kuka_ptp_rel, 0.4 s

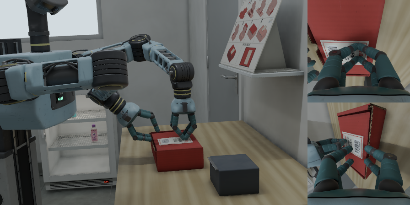R joints 97 6 -108 125 40 -88 -67, 392 70 108, 72 18 -67, -65 -16 -74, 26, tips 19 -21 131, 19 21 131, -19 21 131, -19 -21 131. L joints 107 28 -115 91 -74 73 72, 500 107 88, 0 -1 -100, 97 25 0, 0, tips 19 3 129, 19 -6 130, -19 -5 131, -19 4 131. Torso joints 658. Base. Camera 598 -1108 433, -16 97 -18, 99 15 -5

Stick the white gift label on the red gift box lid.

R: PTP_REL {A1 4.46, A2 17.33, A3 6.66, A4 11.43, A5 13.10, A6 2.21, A7 -8.66}
L: PTP_REL {A1 -0.02, A2 -0.05, A3 0.00, A4 -0.07, A5 0.01, A6 0.01, A7 -0.02}
L: GRIP(0.2)
